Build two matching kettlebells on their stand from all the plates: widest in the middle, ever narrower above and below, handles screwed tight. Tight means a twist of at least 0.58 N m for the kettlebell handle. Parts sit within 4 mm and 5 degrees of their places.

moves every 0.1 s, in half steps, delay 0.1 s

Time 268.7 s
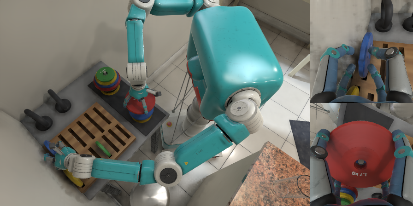C563 R486697356500600500409500459126t500425621i574500622m500574622r424500621e489623425 L400703294421553532503452588041t500527623i527500623m500473623r473500623e515674276

R502516499 L489508513
R502518499 L489508513500500500500
R503526501t500529506i454501505m500455505e501510493 L490508512
R503528501 L490506512
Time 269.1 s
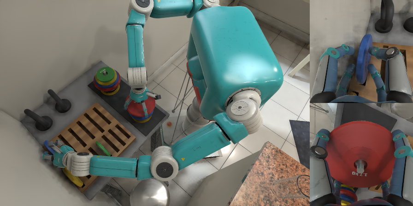C563 R486703356500600500409500459126t500425621i574500622m500574622r424500621e489627424 L398706297422553532503452588041t500527623i527500623m500473623r473500623e512673281

R503526501 L490504512
R503518501 L492502511
R503510501i453501504r547501505
R503500501 L503498501
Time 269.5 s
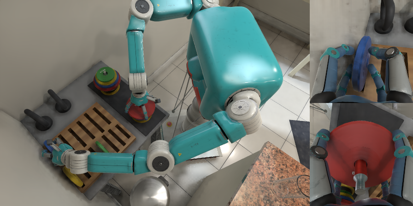C563 R486712356500600500409500459126t500425621i574500622m500574622r424500621e489631423 L395708299422553532503452588041t500527623i527500623m500473623r473500623e509672286

R503492501
L503496501
hold
R503492501500500500500
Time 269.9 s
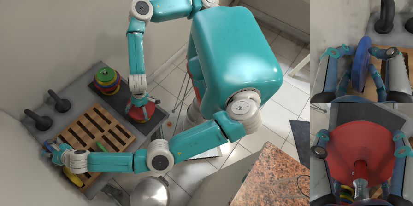C563 R486713356501600500409501459126t500425621i574500622m500574622r424500621e488632422 L395709299422553532503452588041t500527623i527500623m500473623r473500623e509672286

Ri453501505r547501506
Ri453501504r547501505
Ri453501504r547501505
Ri453501504r547501505 L503496501
Ri453501505r547501506
Ri454501505r547501506
Ri453501504r547501505 L502496499
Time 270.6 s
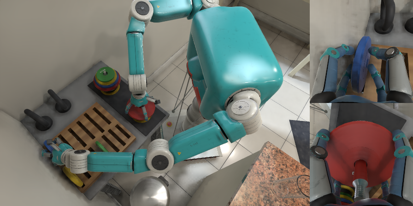C563 R486713356501600501409501459126t500425621i574500622m500574622r424500621e489633422 L395709299422553532503452588041t500527623i527500623m500473623r473500623e509672286

Ri453501504r547501505
Ri453502504r547502505
Rt500514505i477501506m500477506r524501507 Lt500495500i495500500m500505500r505500500
Rt500501500i500500501m500500501r500500501
Rt500499500i501500500m500501500r499500499 Lt500495500i495500500m500505500
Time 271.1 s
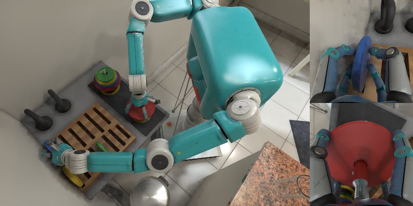C563 R486713356501600501409501459126t500424621i574500622m500574622r424500621e489633422 L395709299422553532503452588039t500526623i526500623m500474623r473500623e509672286

Rt500498499i502500499m500502499r498500498 Lt500495500i495500500m500505500r505500500
Rt500497498i503500498m500503498r497500497 L503496501t500495500i495500500m500505500r505500500
Rt500493495i507500495m500508495r492500494 Lt500495500i495500500m500505500r505500500
Rt500491493i510500493m500510493r489500492 Lt500495500i495500500m500505500r505500500
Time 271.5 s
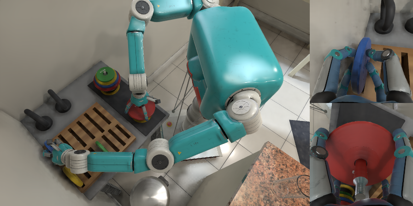C563 R486712356501600500409501459126t500422620i577500621m500577621r422500619e488632422 L395709299422553532503452588026t500519623i520500623m500480623r479500623e509672286

Rt500493496m500507495r493500496 Lt500498499i498500499m500502499r502500499
Rt500497498i505500497r498500499 Lt500490494i485500492m500516492r515500492
Rr501500501 Lt500481488i473500482m500528482r527500483
Lt500476484i466500475m500534475r534500475
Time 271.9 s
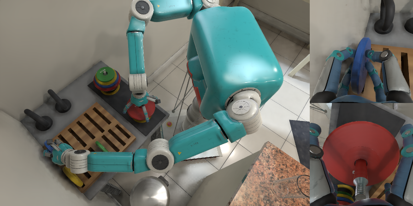C563 R486712356501600500409501459126t500413614i586500615m500586615r413500614e488632422 L395709299422553532503452588022t500517623i518500623m500482623r481500623e509672286

Lt500479486
Li468500477
Ri499500500 Lt500479487i469500477m500532477
hold
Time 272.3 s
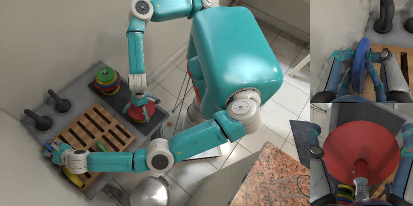C563 R486712356501600500409501459126t500413614i586500615m500586615r414500615e488632422 L395709299422554532503452588018t500515621i516500622m500484622r482500623e508672286

Rt500501501
hold
hold
hold
R500498500
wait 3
